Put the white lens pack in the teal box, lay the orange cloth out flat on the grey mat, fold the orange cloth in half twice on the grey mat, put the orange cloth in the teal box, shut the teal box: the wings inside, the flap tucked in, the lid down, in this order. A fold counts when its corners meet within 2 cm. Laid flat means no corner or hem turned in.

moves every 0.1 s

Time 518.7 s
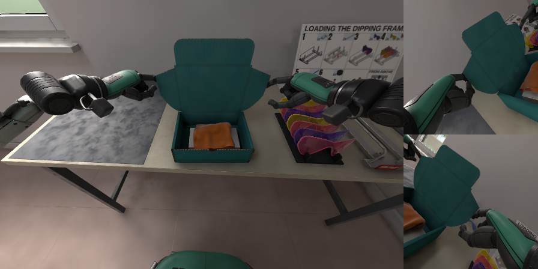C548 R556562337479586545464450579006t542553613i522608622m505540564r490538558l478537554e628537229 L458563343526586543456550426000t533422595i530390621m505460564r490462558l478462555e381560245 E503534

R507501499i502501500 L493499500
R508499498 L492498501i499500500
R507497499 L492497500i498502501
R507495500 L493496500i498502501
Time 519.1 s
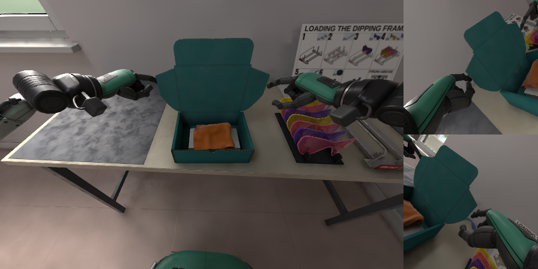C548 R559562337479587545463450579006t542553613i524609622m505540564r490538559l478537554e628536227 L455562343526587543455550426000t533422595i530389621m505460564r490462558l478462555e379557243 E503534

R506494500 L493495500
R506493500 L494494500
R504494500 L496495500
hold
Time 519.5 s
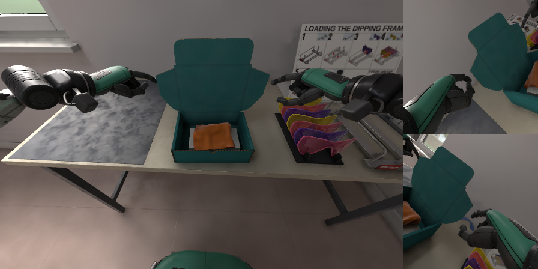C548 R561560337479587545463450579006t542553613i524609622m505540564r490538558l478537554e628535226 L452560343525587543455550426000t533422595i529390622m505460564r490462558l478462555e378555242 E503534

hold
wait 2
L500500500
R500500501 L500500501 B499500500
R500500504 L500500504 B497500500
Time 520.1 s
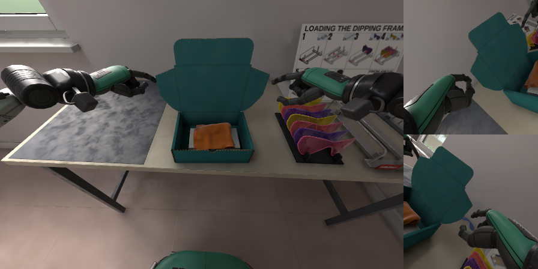C548 R561560337479587545463450579006t542553613i524609622m505540564r490538559l478537554e628535226 L452560344525587543455550426000t533422595i529390622m505460564r490462558l478462555e378555242 E503534

R500500506 L500500505 B495500500
R500499507 L500499507 B492500500
R501499509500500500500 L501499509 B490500500
R501499510 L501499510 B489500500
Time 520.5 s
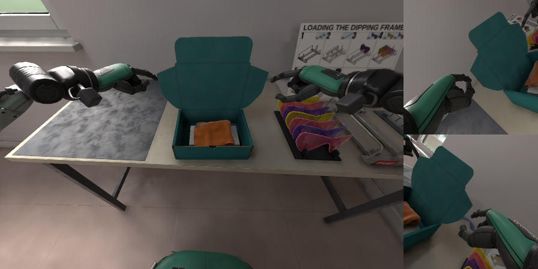C548 R561560341479587545463450579006t542553613i524609622m505540564r490538558l478537554e628536230 L453560348525587543455550426000t533422595i529390622m505460564r490462558l478462555e380557246 E503534

R501499512 L501499512 B488500500
R501500514 L500500515 B486500500
R501499515 L501500515 B485500500
R501499515 L501499514 B485500500
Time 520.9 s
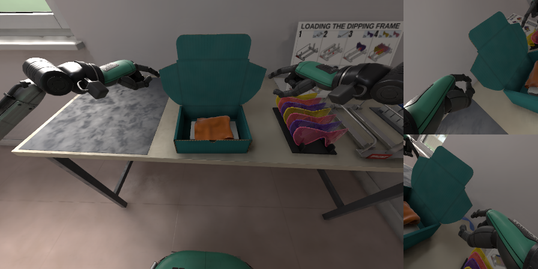C548 R562560347479587545463450579006t542553613i524609622m505540564r490538558l478537554e627539236 L453560354525587542455549426000t533422595i529390622m505460564r490462558l478462555e383561252 E503534

R501499515 L501499515 B485500500
R501500515 L501499515 B484500500
R501500514 L501499514 B485500500
R501499513 L500499513 B486500500
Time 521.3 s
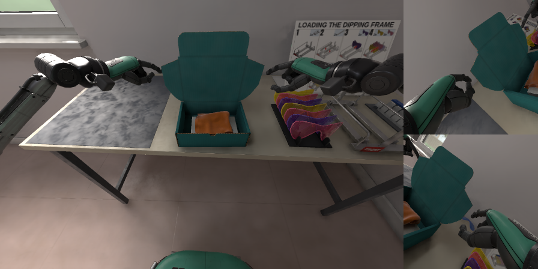C548 R562560354479587545463450579006t542553613i524609622m505540564r490538558l478537554e625541242 L453560360525587542455550426000t533422595i529390622m505460564r490462558l478462555e387563257 E503534

R501499513 L500500513 B488500500
R500500511 L501500511 B489500500
R500500509 L501500509 B491500500
R500500506 L500500507 B493500500
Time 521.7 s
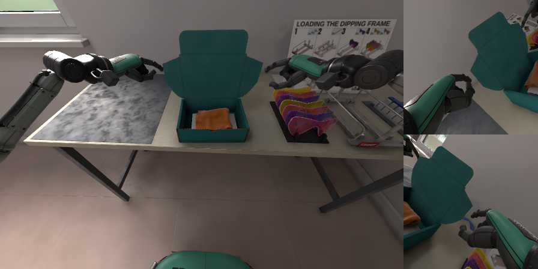C548 R562560358479587545463450579006t542553613i524609622m505540564r490538558l478537554e623543245 L453560365525587543455550426000t533422595i529390622m505460564r490462558l478462555e390564261 E503534

R501500505 L500499504 B495500500
L500500503
hold
hold
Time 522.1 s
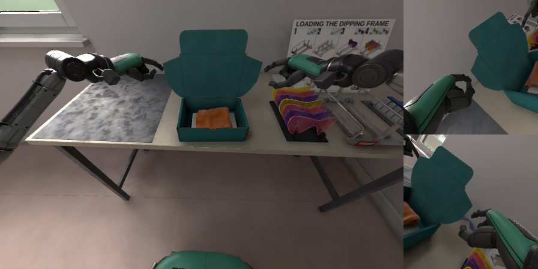C548 R562560359479587545463450579006t542553613i524609622m505540564r490538558l478537554e622543246 L453560366525587543455550426000t533422595i529390622m505460564r490462558l478462555e391564261 E503534

hold
hold
hold
Lt500507507i498500500m500501504r500500501
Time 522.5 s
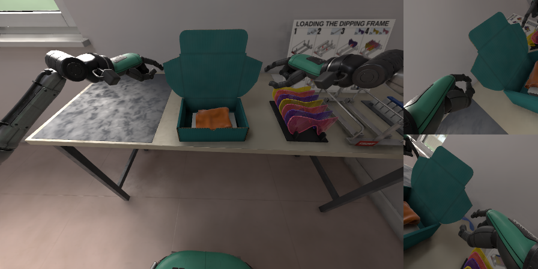C548 R562560359479587545463450579006t542553613i524609622m505540564r490538558l478537554e622543246 L453560366525587543455550426000t533422595i529390622m505460564r490462558l478462555e391564261 E503534

Lt497527523i496502502m500500523r500505511l500502504
Lt491561532i494503503m499474553r499491546l501503526
Lt486572523i494504502m499441555r497453562l498480549
Lt485564506r498434550l493440545
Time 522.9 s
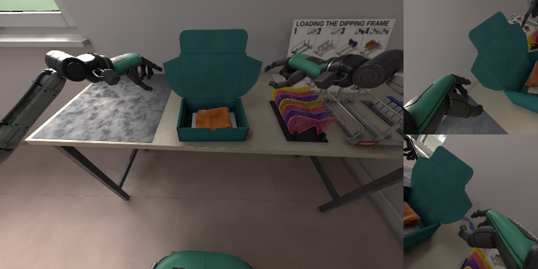C548 R562560359479587545463450579006t542553613i524609622m505540564r490538558l478537554e622543246 L453560366525587543455550426060t523485628i522395625m504424623r489441616l477458594e391564261 E503534

Lt490538496m500462510r498439519l492436524
Lt495518496m500481500r499469500l498457501
Lr500487497l500484495
Ll500491495
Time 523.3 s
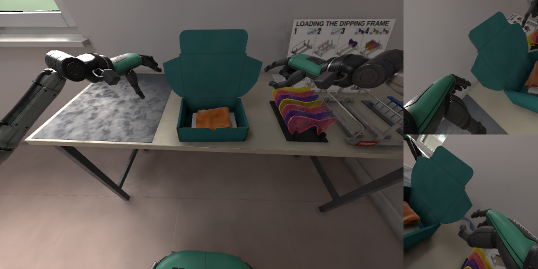C548 R562560359479587545463450579006t542553613i524609622m505540564r490538558l478537554e622543246 L453560366525587543455550426096t515512623i521398625m504395625r488395622l473401605e391564261 E503534

Rt499494504i499499500m500499504r500500501
Rt493474511i498498501m500500522r500495511l501498504 Lm500499500
Rt482452513i498498502m499526553r499509546l501498527
Rt482445507i498497502m499559556r496546562l498521550
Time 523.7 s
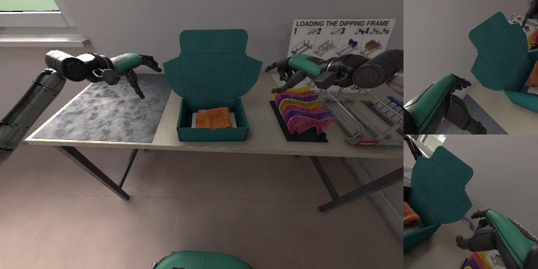C548 R562560359479587545463450579042t531520626i522608623m505547603r490535588l480533570e622543246 L453560366525587543455550426096t515512623i521398625m504394625r488393621l472399604e391564261 E503534

Rt481458499i499498501m499558537r498571548l491558546
Rt487477496m500538510r498562519l491566522
Rm500520499l497544500
Rr500511498l500520493
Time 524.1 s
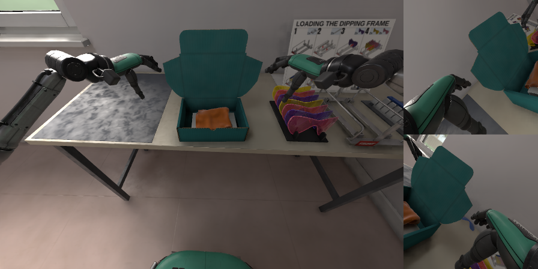C548 R562560359479587545463450579096t515488623i522606624m504602626r487605623l471598605e622543246 L453560366525587543455550426096t515512623i521398625m504394625r488393621l472399604e391564261 E503534

Rr500503499
hold
Rl500502499
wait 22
Ll500498499
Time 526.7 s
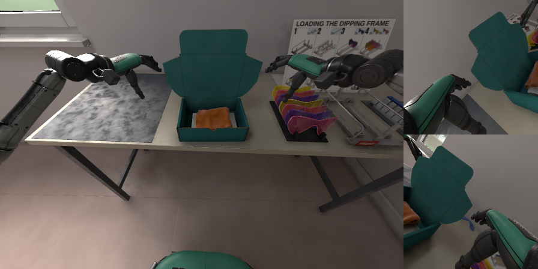C548 R562560359479587545463450579096t515488623i522606624m504606625r487607622l472605602e622543246 L453560366525587543455550426096t515512623i521397625m504394625r488393621l472398603e391564261 E503534

hold
hold
hold
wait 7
R500497501498501501500t500505501i499491501m500494500r500495500l500496502 L500497501498499499500t500490501i500504500m500505500r500505500l500503502
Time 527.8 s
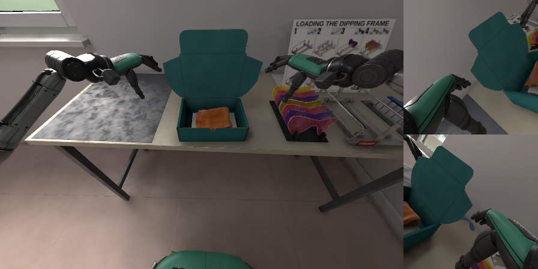C548 R562560359479587545463450579096t515488623i522606624m504606625r487607622l472605602e622543246 L453560366525587543455550426096t515512623i521397625m504394625r488393621l472396602e391564261 E503534

R500494502496501502500t500510501i499485501m500488500r500490500l501492504 L500494502496498499500t500484501i500510500m500511500r500511500l500508504
R499491504494502503500t500513501i500485501m500487500r500489500l501492504 L501491503494497498500t500484501i500510500m500512500r500512500l500509505
R499490505492503504500t500513500i500495500m500487500r500489500 L503488503492496497500t499494500m500512500r500512500l500508504
R499488506490504504500t500505500i500496500m500494500r500496500l500494503 L504486504489495496500t499497500m500505500r500505500l501507503
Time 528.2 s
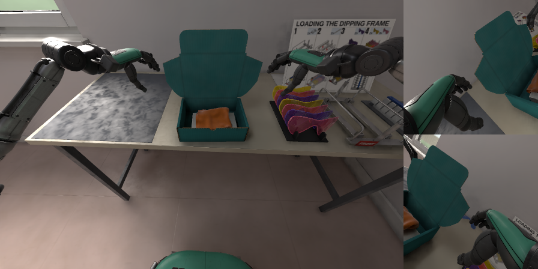C548 R562557361476590538468456584075t515501624i521590625m504593625r487595622l473596606e621543249 L454556367527589536460544420073t515496624i521408626m504407625r488406621l472405607e393562265 E503534

R498486507489504505500t500502500i500499500m500499500r500495500l500494502 L506485504488495496500i500504500m500505500r500505500
R497486508488505506500t500505500i500495500m500499500r500496500l500495502 L506486504488494495500t500495500i500501500m499500500
R496487507488505506500t500503500i500499500m500498500r500499500 L507488505488494495500t501491500i500503500m500501500
R494488507489505505500t500505500i500498500r500498500 L507489505488494495500t500499500i500499500
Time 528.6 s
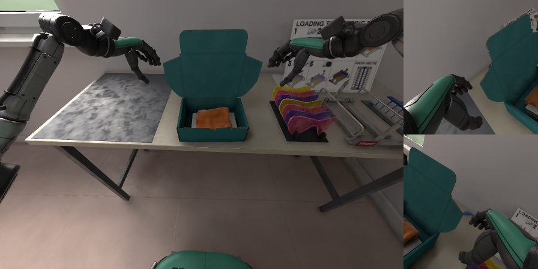C548 R560551363471593523477470593067t515506624i521587625m504589625r487589622l472591609e616541258 L457551368531593521470531410067t515492624i521410626m504410625r488411621l473410609e399558274 E503534

R493489507490505505500t500499500i500501500 L507490504489494495500t500503500i500502500m500502500
R492491507491505506500t500499500 L509491504490493495500
R490493508492505506500 L511491504491493495500
R487494509492506506500 L514492503492493494500
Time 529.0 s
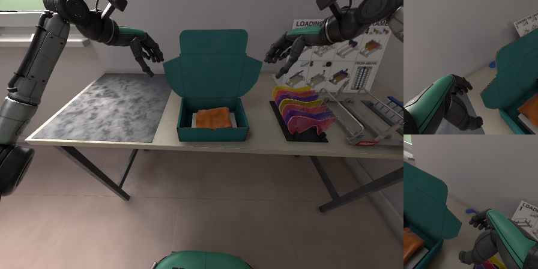C548 R557547366464592512486482597067t515506624i521588625m504588625r487589622l472590609e611539265 L461547370537592510481518403067t515494624i521412626m504412625r488411621l473410609e404554280 E503534

R486494509492506507500 L515493503492493494500
R485495507492506507500 L515495502492493494500
R485496505493506506500 L515496502492493494500
R486498503494504505500 L514498501494495495500
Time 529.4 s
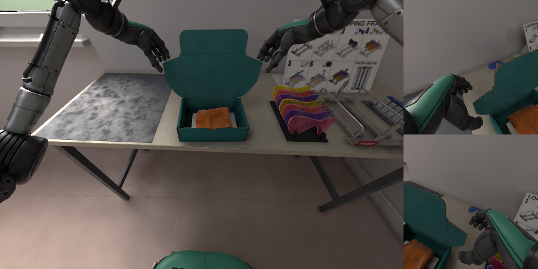C548 R550545369455589504497493600067t515506624i521588625m504588625r487588622l472590609e605537271 L468545371545589503493507400067t515494624i521412626m504412625r488411621l473410609e410552284 E503534

R488500502496503503500 L512499500496497497500
R490501501498502502500 L511501499497498498500
R490503500499501502500 L511503499
R490505499499501501500 L510506499499499499500
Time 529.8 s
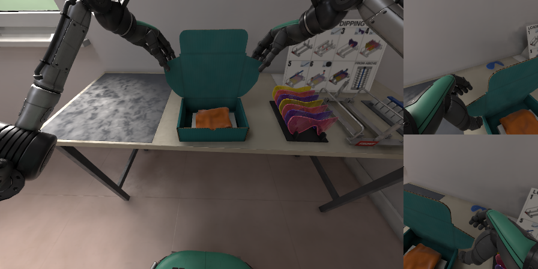C548 R545546370452587502500498600067t515506624i521588625m504588625r487588622l472590609e603537273 L473545371548588500496502400067t515494624i521412626m504412625r488411621l473410609e413552286 E503534

R491507500499501501500e499499501 L509508500499499499500
R493508500499501501500 L507508500499499499500
R495507501499501501500 L506507499499499499500
R496506501 L505506499
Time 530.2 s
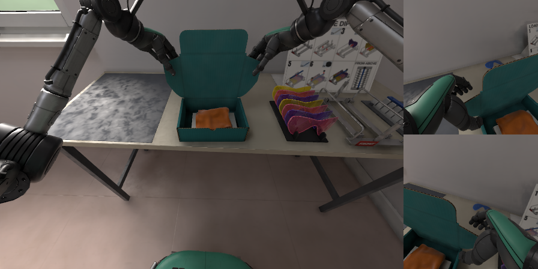C548 R541549370451587501501500600067t515506624i521588625m504588625r487588622l472590609e602538274 L477549371549587499498500400067t515494624i521412626m504412625r488411621l473410609e414554286 E503534

R497504501 L503504499
R498502500 L501502499
hold
L500500500
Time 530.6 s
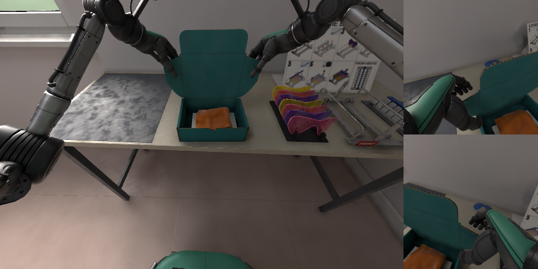C548 R541551370450587501501500600067t515506624i521588625m504588625r487588622l472590609e602538274 L477550371550587499498500400067t515494624i521412626m504412625r488411621l473410609e414555286 E503534

hold
Rt500503500i500497500m500497500r500498500l500497500 Lt500497500i500502500m500503500r500503500l500502500
Rt500505500i500495500m500495500r500495500l500495500 Lt500495500i500504500m500505500r500505500l500504500
Rt500505500i500495500l500495500 Lt500495500i500504500m500505500r500505500l500505500
Rt500505500i500495500m500495500r500495500l500495500 Lt500495500i500504500m500505500r500505500l500505500
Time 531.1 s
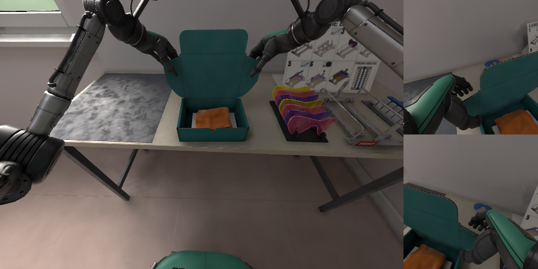C548 R541551370450587501502500600058t515510624i521583625m505584625r487584622l473585609e602538274 L477550371550587499498500400059t515490624i521416626m504417625r488416621l473415609e415555286 E503534

Rt500504500i500495500m500495500r500495500l500495500 Lt500495500i500505500m500505500r500505500l500506500
Rt500504500i500495500r500495500l500495500 Li500505500m500505500r500505500l500505500
Rt500504500i500495500m499495500r500495500l500495500 Lt500496500i500505500m500505500r500505500l500505500
Rt500504500i500495500m499495500r500495500l500495500 Lt500496500i500505500m500505500r500505500l500505500
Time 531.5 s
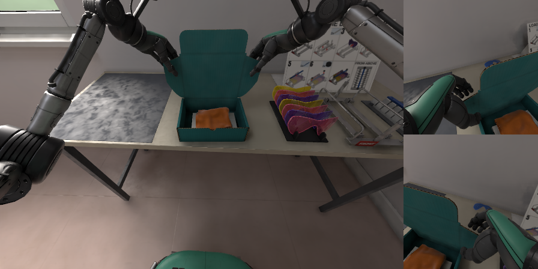C548 R541551370450587501502500600047t515515624i521577625m504578625r487578622l473578609e602538274 L477550371550587499498500400048t515485624i521422626m504423625r488422621l473421609e415555286 E503534

Rt500504500i500495500r500495500l500495500 Lt500496500i500505500m500505500r500505500l500505500
Rt500504500i500495500m500495500r500495500l500495500 Lt500496500i500505500m500505500r500505500l500505500
Rt500504500i500495500m500496500r500495500l500495500 Lt500496500i500506500m500505500r500505500l500505500
Rt500504500i500495500m500495500r500494500l500495500 Lt500496500i500506500m500505500r500505500l500505500
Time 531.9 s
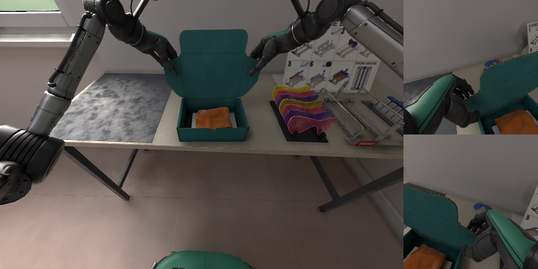C548 R541551370450587501502500600037t515520624i521571625m504572625r487572622l472572609e602538274 L477550371550587499498500400037t515480624i521428626m504429625r488428622l473428609e415555286 E503534

Rt500504500i500495500m500496500r500494500l500495500 Lt500496500i500506500m500505500r500505500l500505500
Rt500504500i500495500m500496500r500494500l500495500 Lt500496500i500506500m500505500r500505500l500505500
Rt500504500i500495500m500496500r500494500l500495500 Lt500496500i500506500m500505500r500505500l500505500
Rt500505500i500495500m500496500r500494500l500495500 Lt500496500i500506500m500505500r500505500l500505500
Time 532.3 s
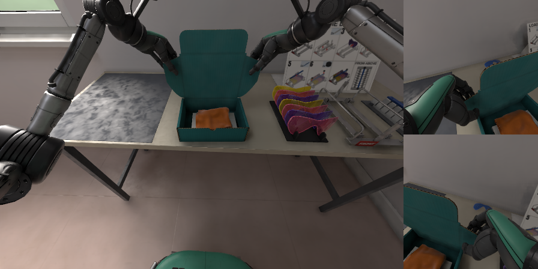C548 R541551370450587501502500600027t515524624i521565625m504567625r487564622l472566609e602538274 L477550371550587499498500400025t515476624i521436626m504435625r488435622l473434609e415555286 E503534

Rt500505500i500495500m500496500r500494500l500495500 Lt500495500i500506500m500505500r500505500l500505500
Rt500505500i500495500m500496500r500494500l500495500 Lt500495500i500506500m500505500r500505500l500505500
Rt500505500i500495500m500496500r500494500l500495500 Lt500495500i500506500m500505500r500505500l500505500
Rt499505500i500495500m500495500r500494500l500495500 Lt500495500i500506500m500505500r500505500l500505500
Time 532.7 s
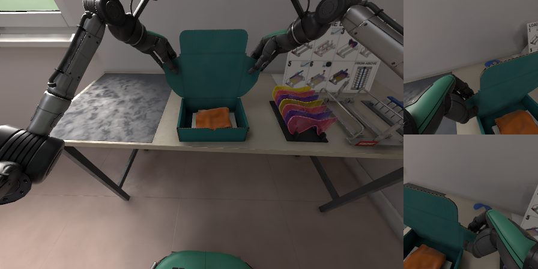C548 R541551370450587501502500600015t516530624i521559626m504562625r487557622l472559609e602538274 L477550371550587499498500400013t515470624i521443626m504441625r488441622l472440609e415555286 E503534

Rt499505500i500494500m500495500r500494500l500495500 Lt500495500i500507500m500505500r500505500l500505500
Rt500505500i500494500m500495500r500495500l500495500 Lt500495500m500505500r500505500l500505500
Rt500505500i500494500m500495500l501496500 Lt500495500i500504499m500505500r500505500l500505500
Rt500505500m500495500 Lt500495500m500505500r500505500
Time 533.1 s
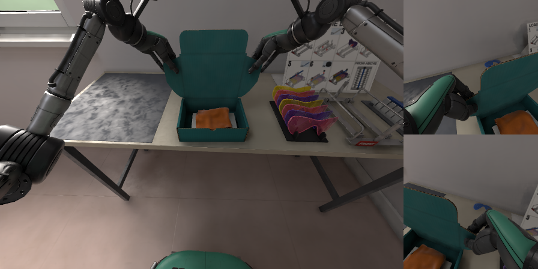C548 R541551370450587501502500600003t515536625i521552626m504556625r487552622l472554609e602538274 L477550371549587499498500400002t515465625i521449626m504447626r488447622l472446609e415555286 E503534

Rt500505500m500495500 Lt500495500
Rt500502499i500497499m500498500r500498499l500499500 Lt500490497i499507498m500502499r500506500l500504500
Rt501511496i499492497m500499499r500497499l500496500 Lt502481492i499513495m500504497
Rt502521491i499486494m501497497r501496498 Lt503473487i498518492m500507495r500504498
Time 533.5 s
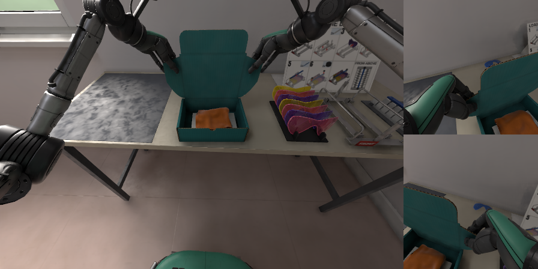C548 R541551370450587501501500600000t515537624i521551626m504553625r487551622l472551609e602538274 L477550371549587499498500400000t515463624i522450626m504449625r487451623l472450609e415555286 E503534

Rt504529487i498483493m501495497r501495498 Lr501505497
Lt503472487i497517492m501506497
Rt503527488 Lr501504498
hold
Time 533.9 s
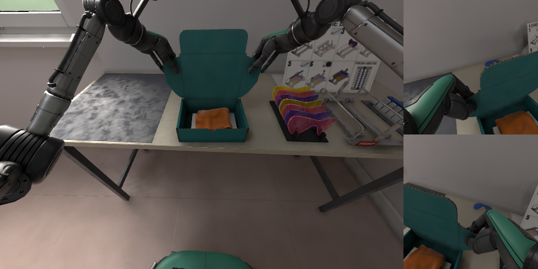C548 R541551370450587501502500600000t516538624i524549625m505551624r487550622l473549609e602538274 L477550371550587499498500400000t516463624i522450625m505450625r488451622l472451609e414555286 E503534

hold
Rt503528487
hold
R499499499
hold
R499499499i495484492r501495498
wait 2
R499499500500502501500 L500500500500498499500
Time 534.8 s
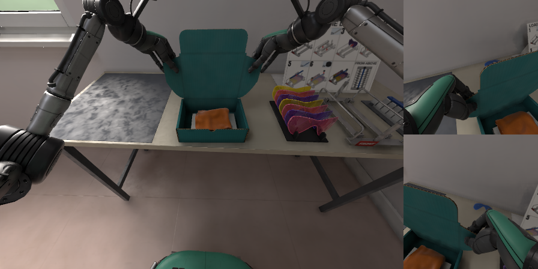C548 R541551370450587501502500600000t516538624i522550626m505551624r488550622l473549609e602538274 L477550371550587499498500400000t516462624i522450625m505450625r488451622l472451609e414555286 E503534

R500499500500504501500 L501500502500497499500
R500499501500505500500 L501499503500495500500
R500499501500507500500 L502499503500494500500
R500499501500510500500 L501500503500492500500
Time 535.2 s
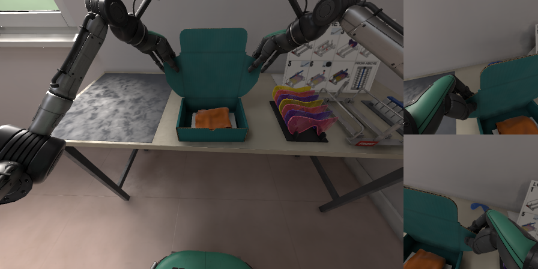C548 R541550371450586506511500599000t515538624i522550626m505551624r487550622l473549609e602538273 L477550372550586503506500400000t516463624i522450625m505450625r488451622l472451609e415555286 E503534

R500499502500512500500 L501500504500491500500m500505498l501502499
R500499502500512500500 L501499504500490500500
R499499502500512500500 L501499505500489500500
R499499502500513500500 L501499504500489500500
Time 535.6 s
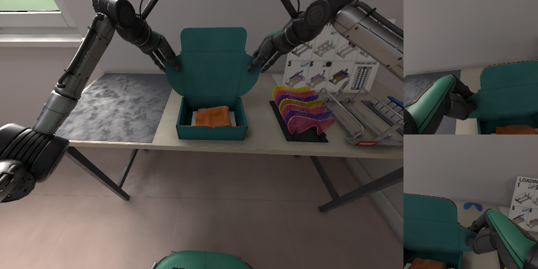C548 R541550372452587515529500596000t515538624i522550626m505551624r487551622l473549609e602538274 L477550375549587511521500402000t516463624i522450625m504450625r488451622l472451609e416555287 E503534

R499500502500513500500 L501499504500489500500
R499500501500513500500i497483492r501493497 L501499504500489500500
R498499500500513500500 L501500504500488500500
R498499500500513500500 L501500503500488500500
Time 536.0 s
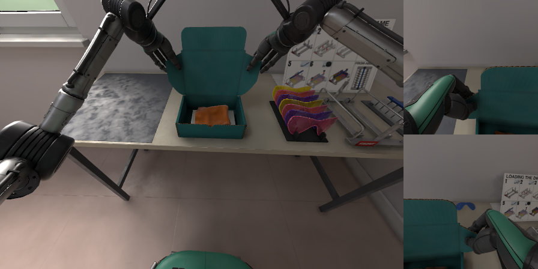C548 R541550373456587524546499589000t515538624i520550625m505552624r487552623l473549609e601537275 L478550377547587518537500407000t516463624i522450625m504450625r488451622l472451609e419555288 E503534

R498499501500513500500 L501500502500489500500
R498499501500512501500e494495505 L501500501500490500500e503496503
R498499500500510501500t505527488i499484493r502492496 L501500500500491500500
R499500499499507500500 L501500500500493500500i497518492r501505497
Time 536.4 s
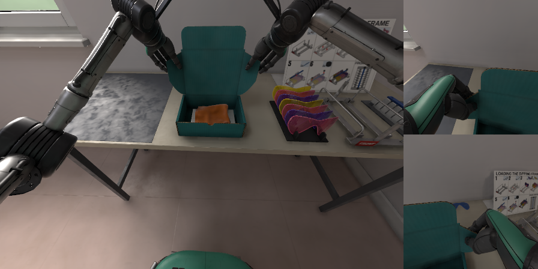C548 R540550373460586530559500580000t515538624i521550626m505552624r487551622l473549609e599535277 L478550377544587525549500413000t516463624i522450625m504450625r488451622l472451609e420553289 E503534

R500500500499505500500 L501500500500495500500
R500499500500503500500
R499499500
hold
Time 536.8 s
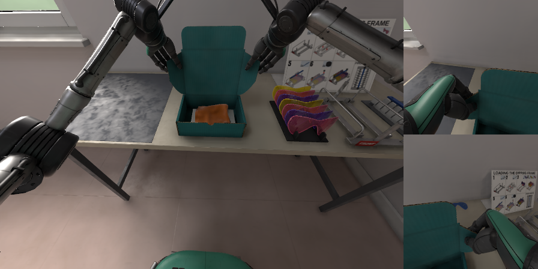C548 R540550374461587531562500579000t515538624i521550626m505552624r488551622l473549609e598535277 L478550378543587526552500414000t515463624i521451625m504450625r488451621l472451609e421553289 E503534

hold
R500500500500503501500 L501500500500497500500
R500500499500505501500 L501500499500495500500
R500500499500507500500 L501500499500493500500
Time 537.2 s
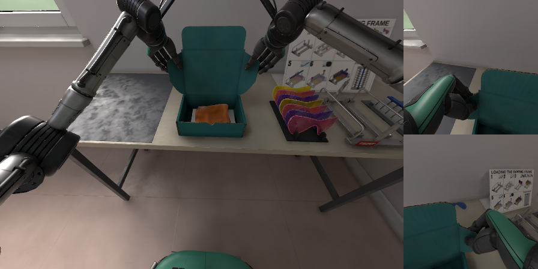C548 R540550373462586533565500576000t515538624i521550626m505552624r488551622l473549609e597535278 L478550377541587528555500417000t515463624i521451625m504450625r488451621l472451609e422553289 E503534

R500500498500510500500 L501500499500491500500
R499500498499513500500 L502500498500488500500
R499500498499514500500 L502500497500486500500
R498500498500515500500 L503500497500485500500
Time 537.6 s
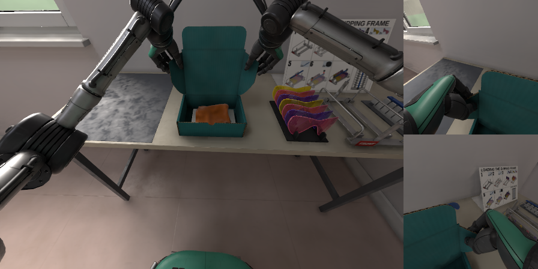C548 R540550373469587539578500562000t515538624i521550625m505552624r488552622l473549609e594535280 L479550377536587535569500428000t515463624i521451625m504450625r488451621l472451609e425553291 E503534

R497500497500515500500 L503500497500485500500
R497500497500515500500 L502500497500485500500i498516492m500503498r501504498l501501500
R497500498500514500500e486494508 L502500497500486500500
R497500499500513500500 L502500498500487500500
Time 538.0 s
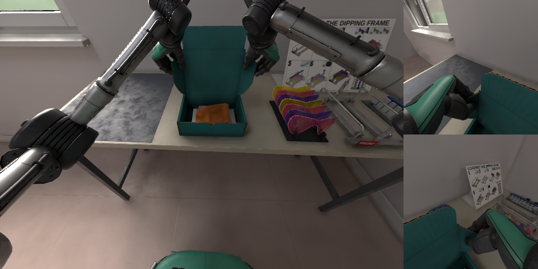C548 R539550372478587545590500544000t515538624i521549625m505552624r488552622l473549609e588533283 L479550376527587542583501444000t516463624i522451625m504450625r488451621l472451609e431551292 E503534

R498501499500511500500 L502500499500489500500
R498501499500508500500 L501500500500492500500
R498501499499506501500 L501500499500495499500
Rt506527488m500497499r501492496 L501500499500497499500
